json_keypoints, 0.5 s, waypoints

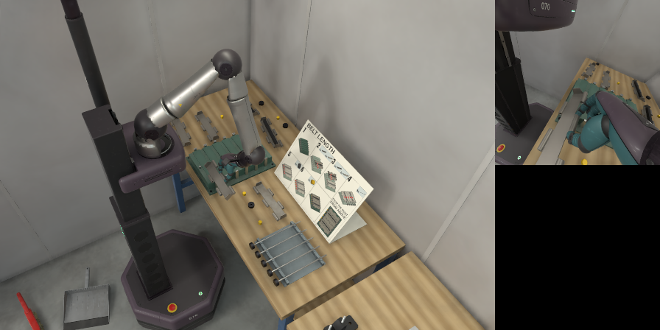R 284 -105 145, -31 0 -95, -1 100 0, 18, tips 16 24 124, 15 69 125, 6 45 63, -10 43 56, -22 42 51. Base. Camera -182 -1120 1488, 32 57 -75, 87 -49 1
{"arm": {"points": [320.4, -104.0, 259.4, 284.0, -123.4, 145.1, 283.5, -85.7, 145.1], "thumb": [16.3, 24.5, 124.1], "index": [14.9, 69.3, 125.0], "middle": [6.3, 45.0, 63.1], "ring": [-10.4, 43.2, 56.0], "little": [-22.0, 41.8, 51.0]}, "base": [0.0, 0.0, 0.000]}

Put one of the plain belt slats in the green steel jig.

{"arm": {"points": [318.7, 43.0, 250.9, 281.8, 31.8, 136.7, 281.5, 54.5, 136.8], "thumb": [18.1, 47.2, 117.1], "index": [18.1, 46.6, 118.0], "middle": [6.3, 44.8, 63.2], "ring": [-10.7, 43.5, 55.9], "little": [-21.5, 41.4, 51.1]}, "base": [-0.2, -0.3, 0.000]}
